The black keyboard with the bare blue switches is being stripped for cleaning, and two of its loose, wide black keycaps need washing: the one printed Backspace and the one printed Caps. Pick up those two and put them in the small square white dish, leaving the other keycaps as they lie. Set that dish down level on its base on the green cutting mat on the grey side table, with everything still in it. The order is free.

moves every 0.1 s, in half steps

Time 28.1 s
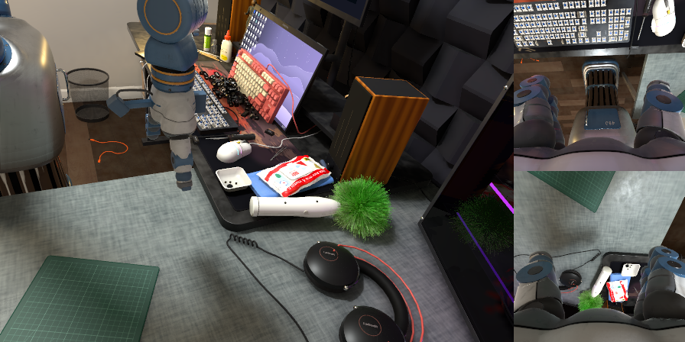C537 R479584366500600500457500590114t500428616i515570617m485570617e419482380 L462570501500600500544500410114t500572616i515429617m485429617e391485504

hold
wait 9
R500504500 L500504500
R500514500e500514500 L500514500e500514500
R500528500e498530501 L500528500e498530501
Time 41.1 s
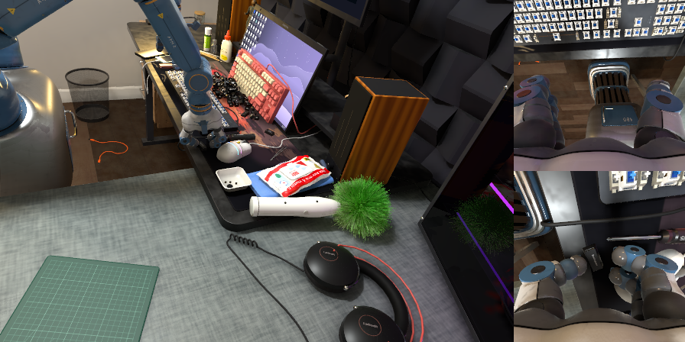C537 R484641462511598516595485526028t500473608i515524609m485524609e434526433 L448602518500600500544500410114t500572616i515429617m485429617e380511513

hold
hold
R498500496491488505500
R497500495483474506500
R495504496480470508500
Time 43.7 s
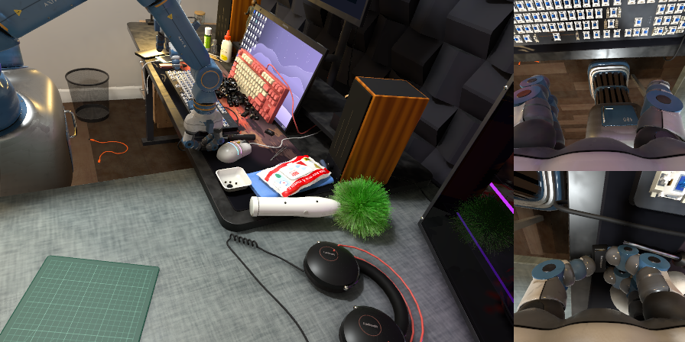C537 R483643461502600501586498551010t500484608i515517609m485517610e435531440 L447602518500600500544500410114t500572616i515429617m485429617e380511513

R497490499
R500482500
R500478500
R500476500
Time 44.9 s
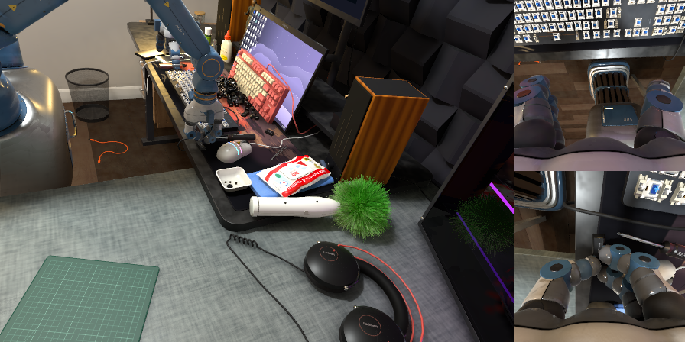C537 R483636461502600501587498548000t500490608i515509611m485509611e432526439 L448602518500600500544500410114t500572616i515429617m485429617e380511513

R498502505501526497500t500485500i500514500m500515500
R497502504501524497500t500488500i500512500m500512500
R497502504501516497500i500507499m500509500
R498502501502508499500m500505500
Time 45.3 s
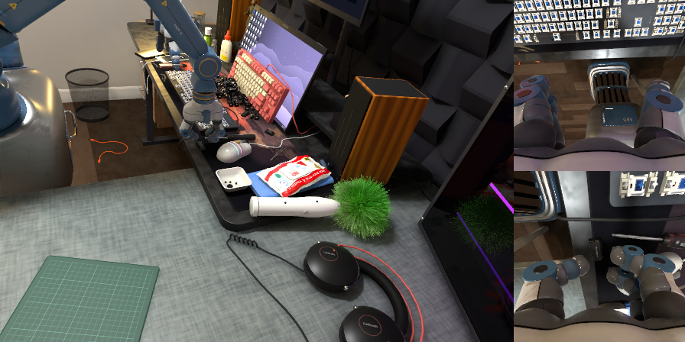C537 R483636462504600501594496533024t500475608i515522610m485522609e430526441 L448602518500600500544500410114t500572616i515429617m485429617e380511513

R500500500500504500500
hold
Ri500501500
hold
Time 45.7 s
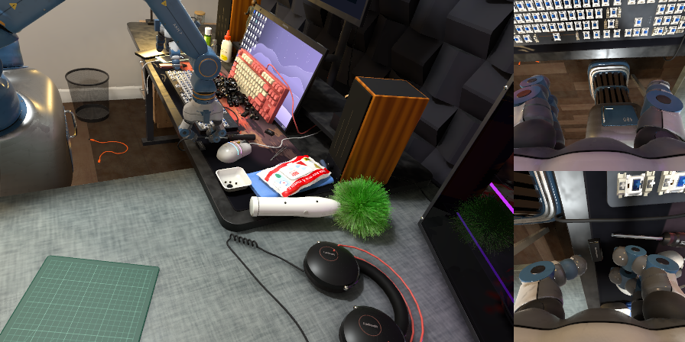C537 R483636462504600501595496532028t500473608i515525609m485524609e430526442 L448602518500600500544500410114t500572616i515429617m485429617e380511513

R499500498
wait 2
R500510500
R500522500
R500526500
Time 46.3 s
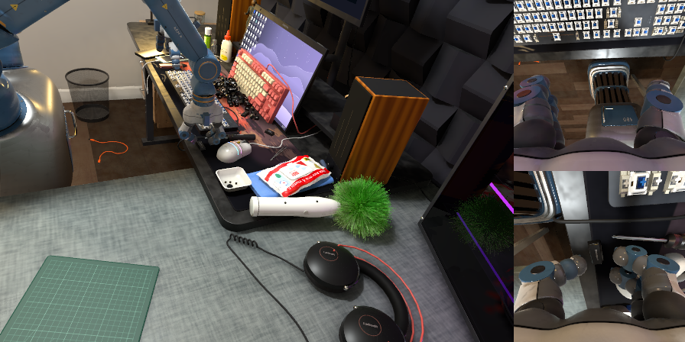C537 R483639462504600501595496532028t500473608i515525609m485524609e431528442 L447602518500600500544500410114t500572616i515429617m485429617e380511513

R499524498
R497518499
R498512501
R500506500
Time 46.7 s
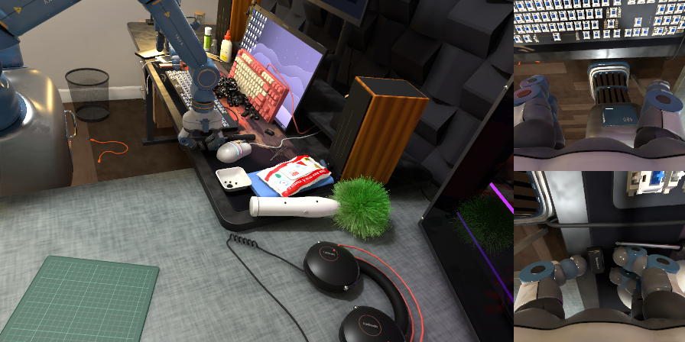C537 R483643462504600501595496532028t500473608i515525609m485524609e433530443 L447602518500600500544500410114t500572616i515429617m485429617e380511513

R500506500
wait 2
Rt500502501i500497500m500497500
Rt500504501i500495500m500495500
Ri500495500m500495500
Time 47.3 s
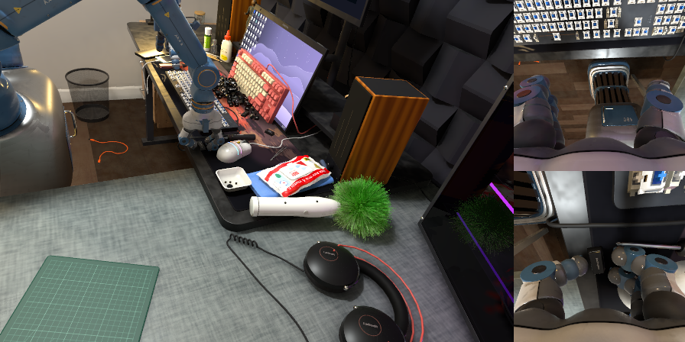C537 R482643462504600501595496532024t500476608i515522610m485522610e433530443 L447602518500600500544499410114t500572616i515429617m485429617e380511513

Rt500504501i500495500m500495500
Rt500505500i500495500m500495500
Ri500495500m500495500
Rt500505500i500495500m500495500
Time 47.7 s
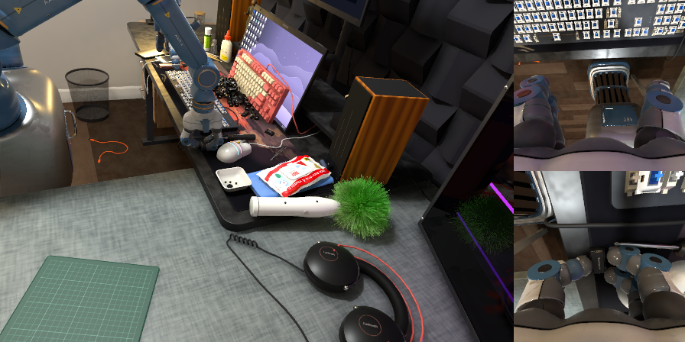C537 R483643462504600501595496532014t500481608i515517610m485517610e433530443 L447602518500600500544500410114t500572616i515429617m485429617e380511513

Rt500505500i500495500m500495500
Ri500494501m500494501
Rt500500499i500499499m500499499
Rt500502498i500499498m500498498
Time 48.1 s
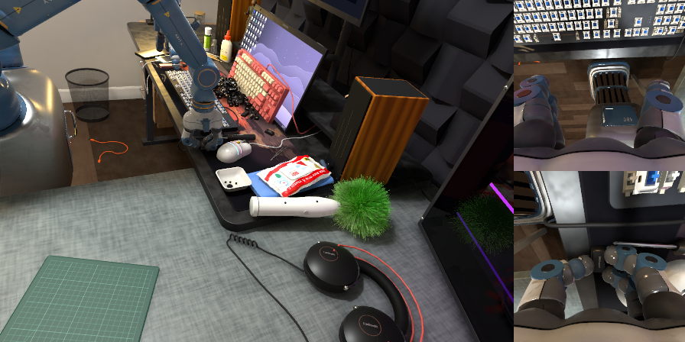C537 R483643462505600501595495532010t500482608i515515610m485515610e433530443 L447602518500600500544499410114t500572616i515429617m485429617e380511513

Rt500503497i500498497m500498497
Rm500497498
R496504497
R496498497t500503499
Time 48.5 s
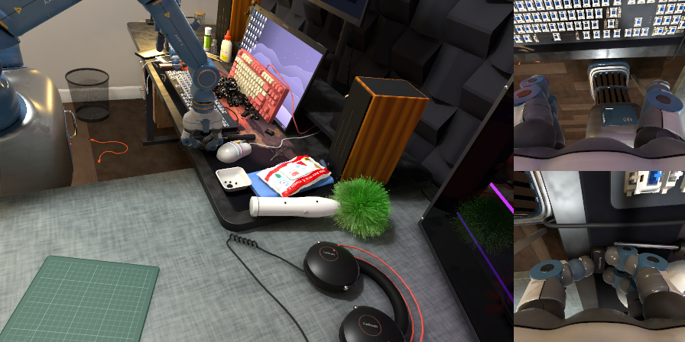C537 R483643462504600501595495532010t500483607i515515609m485516609e433530443 L447602518500600500544500410114t500572616i515429617m485429617e380511513

R497494499
R498486501
R499482498
R499478498
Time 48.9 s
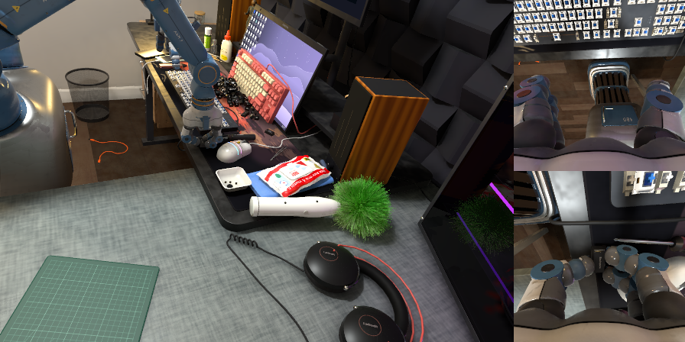C537 R483640462504600501595496532010t500483608i515515609m485516610e432529442 L447602518500600500544500410114t500572616i515429617m485429617e380511513

R500474500
R501476502
R500480500
hold
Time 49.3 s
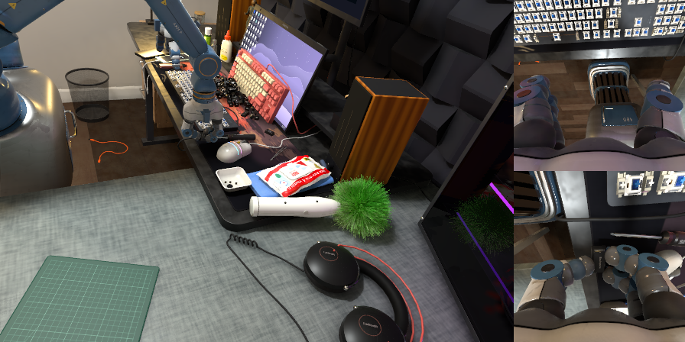C537 R483635462504600501595496532010t500483608i515515609m485516610e430526441 L448602518500600500544500410114t500572616i515429617m485429617e380511513

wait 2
R500498500
hold
R505490493500508500500
R511482483500518500500
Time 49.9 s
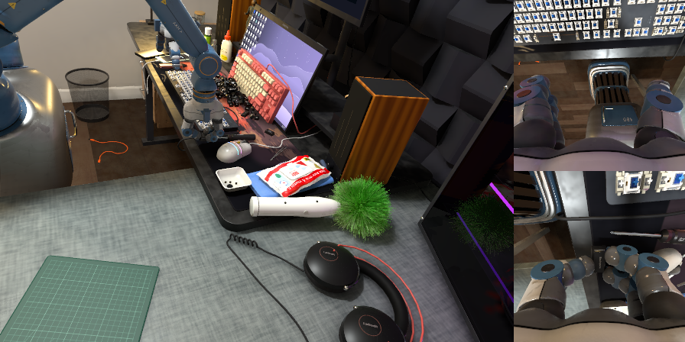C537 R483635461504600501596496529010t500483608i515515609m485516610e430525441 L448602518500600500544500410114t500572616i515429617m485429617e380511513

R516474474501526502500
R521470467501530502500e497490490
R522474464501532502500e498492492
R520478469501534502500e501496493
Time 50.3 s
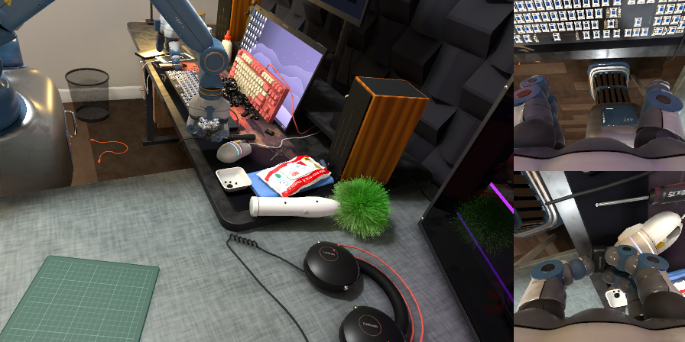C537 R488629455503600501600497508010t500483608i515515609m485515610e430523439 L448602518500600500544500410114t500572616i515429617m485429617e380511513

R520484469500534500500e501500493
R520488469500534500500e504502494
R520492469501534502500e507506496
R519496472501534502500
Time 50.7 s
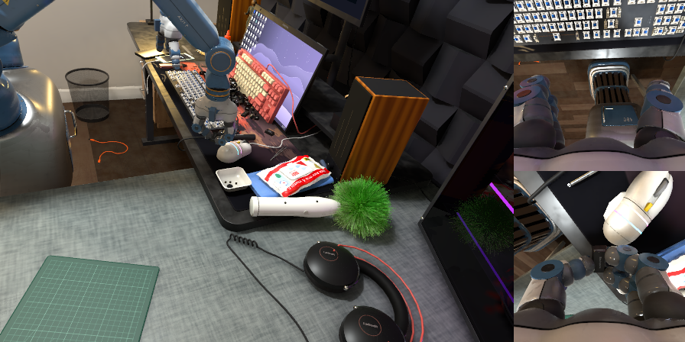C537 R492626448502600501598498481010t500483608i515515609m485515610e431524437 L448602518500600500544499410114t500572616i515429617m485429617e380511513

R521500471500534500500
R522500468500534500500
R522500468501534502500
R520500469501534502500
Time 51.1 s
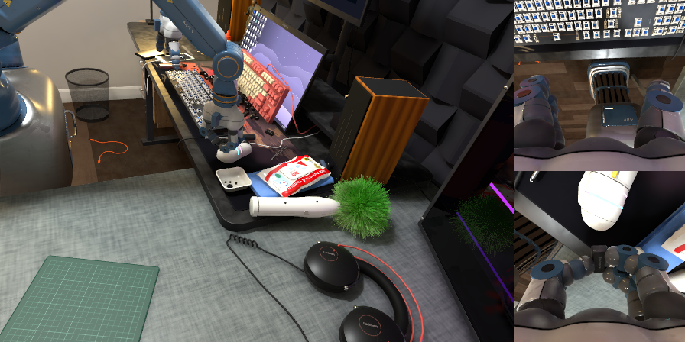C537 R497626441502600501590499456010t500483608i515515609m485515610e433527436 L447602518500600500544500410114t500572616i515429617m485429617e380511513

R519500472500534500500
R519502472500534500500
R519502472500534500500
R519504472500534500500
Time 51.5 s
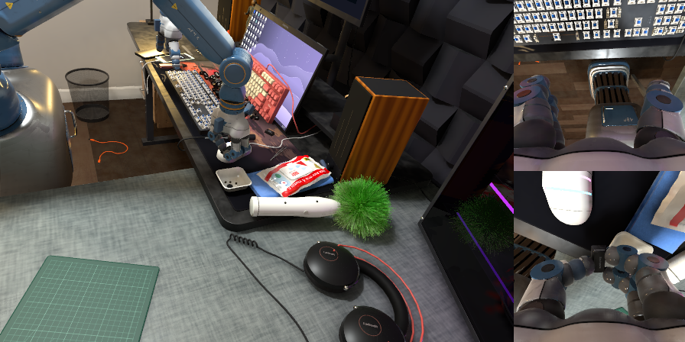C537 R502627435501600500575499434010t500483608i515515609m485515610e436530436 L448602518500600500544500410114t500572616i515429617m485429617e380511513

R520506469501534502500i500498499m500496497
R521506467501532502500
R523508466500532500500
R520508469498530501500
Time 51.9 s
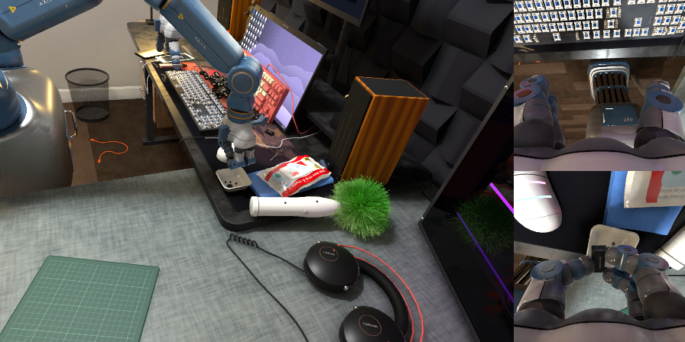C537 R506628427500600501555500417010t500483608i515515609m484515609e440534434 L448602518500600500544500410114t500572616i515429617m485429617e380511513

R515506477500522500500
R511504486500516500500
R504502491
R503500496500502500500
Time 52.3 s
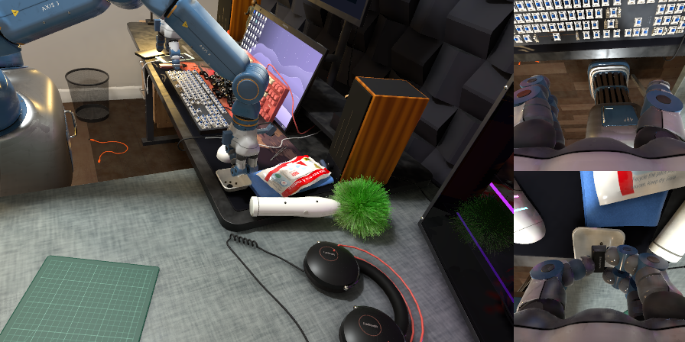C537 R509630424500600500544500410010t500483608i515515609m484515609e442537433 L448602518500600500544500410114t500572616i515429617m485429617e380511513

hold
hold
hold
R492516502
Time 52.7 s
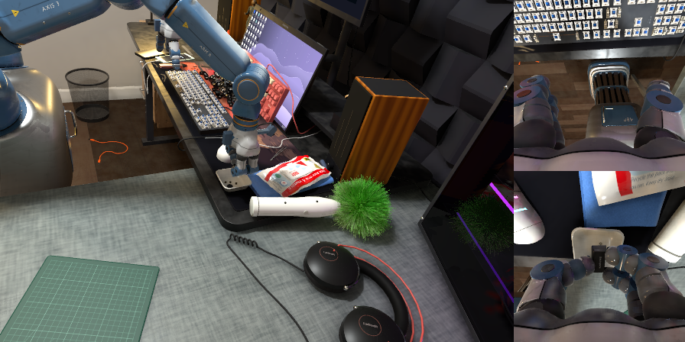C537 R509630424500600500544500410010t500483608i515515609m484515609e442538432 L448602518500600500544500410114t500572616i515429617m485429617e380511513

R488534506500502500500
R489538505
R495530503
R497516499
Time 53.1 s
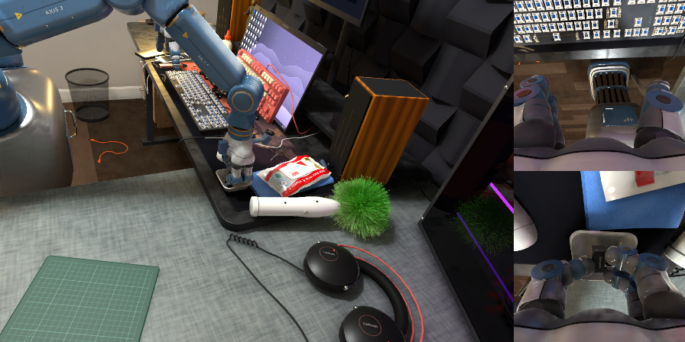C537 R507637425499600500543500410010t500483608i515515609m484515609e443540433 L448602518500600500544500410114t500572616i515429617m485429617e380511513

hold
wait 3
Rt500502499m501497498
R498496501t500501500i500499500m500499500
R498492501t500499500i500501500m500501500
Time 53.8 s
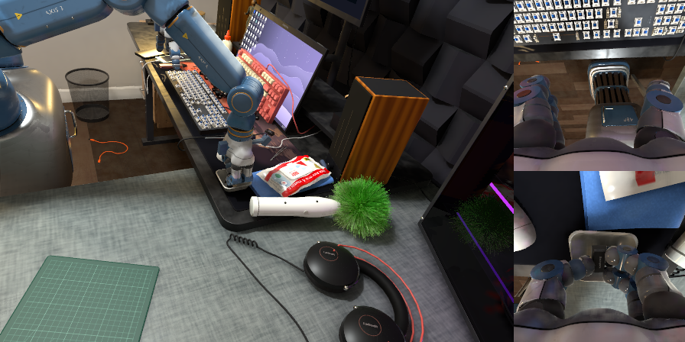C537 R507637425500600500543500410010t500483608i515516610m485515610e443540433 L448602518500600500544500410114t500572616i515429617m485429617e380511513

R500488500t500498500i500502500m500502500
R499480498t500498500i500502500m500502500
R499474503t500497500i500503500m500503500
R508472520502496495500t500494500i500506500m500506500
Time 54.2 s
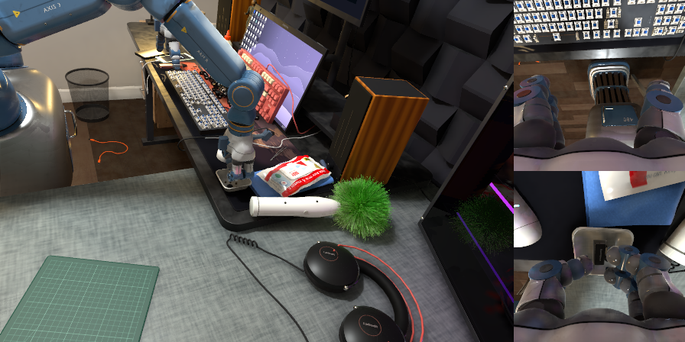C537 R507633425500600500543500410014t500481608i515518610m484517610e442538433 L448602518500600500544500410114t500572616i515429617m485429617e380511514

R520470544503494489500t500493500i500508500m500508500
R528470564503492485500i500506500
R533474577503490480500
R535482585504488478500
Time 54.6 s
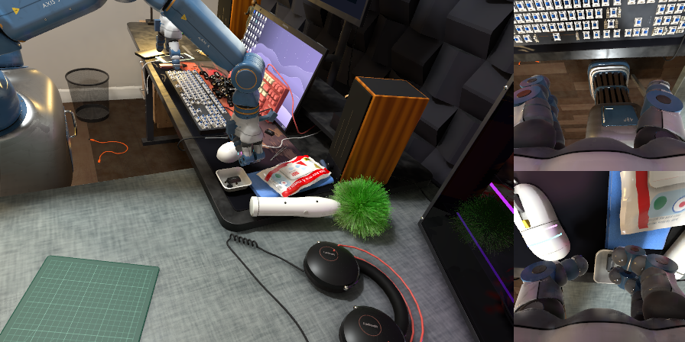C537 R513627438511599503548497412027t500474608i515524610m484524610e439536438 L448602518500600500544500410114t500572616i515429617m485429617e380511514

R539488590504486478500
R540494592504486478500
R542498591505488475500
R542498591505488475500
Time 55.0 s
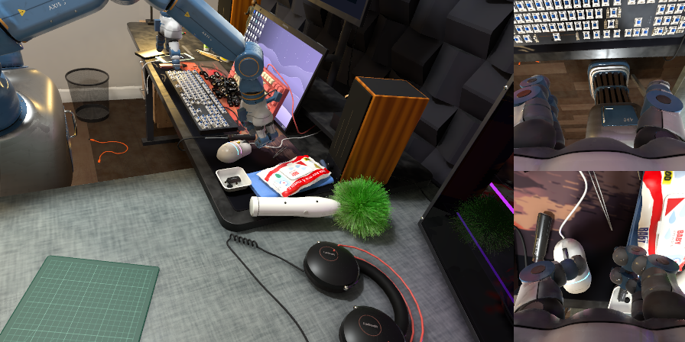C537 R522626458528596508556491418028t500474608i515525610m484525610e438540445 L448602518500600500544500410114t500572616i515429617m485429617e380511513

R542498591503488476500
R542504591503488476500
R541510589503488476500
R538520582502488477500
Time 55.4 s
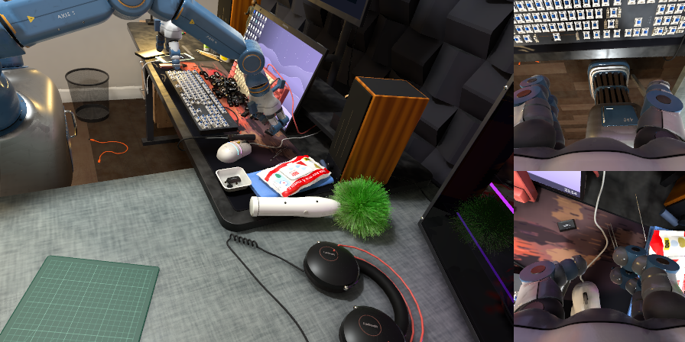C537 R531627479543589514561482423028t500474608i515525610m484525610e438550452 L448602518500600500544500410114t500572616i515429617m485429617e380511513

R535526572502490479500
R526528554503494483500
R518524536501496488500
R510512520
